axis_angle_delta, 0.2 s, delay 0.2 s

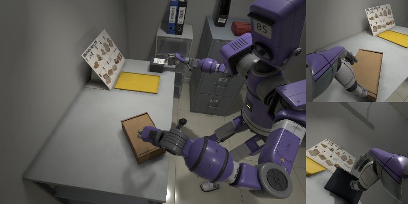R 353 -622 80, 83 -23 -50, 48 -13 87, 35, tips 15 22 124, 24 72 125, 6 73 125, -10 40 66. L 578 133 175, -22 -36 -91, -85 53 0, 85, tips 15 3 124, 21 -97 126, 4 -97 125, -13 -97 121. Base. Camera 669 536 805, -13 -69 -71, -99 14 4

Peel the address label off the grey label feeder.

right position: 0.3 -0.1 0.0; rotation: 0.22 0.87 -0.44 0.2; gripper: 2.3; thumb: 0.0 1.1 -0.2; index: 0.0 -0.6 -0.1; middle: 0.0 -0.6 -0.1; ring: 0.0 0.0 -0.2
left position: 0.0 0.0 0.0; rotation: -0.15 0.98 0.09 0.1; gripper: 8.5; thumb: 0.0 0.0 0.0; index: 0.0 0.1 0.0; middle: -0.1 0.0 0.0; ring: -0.1 0.0 0.0
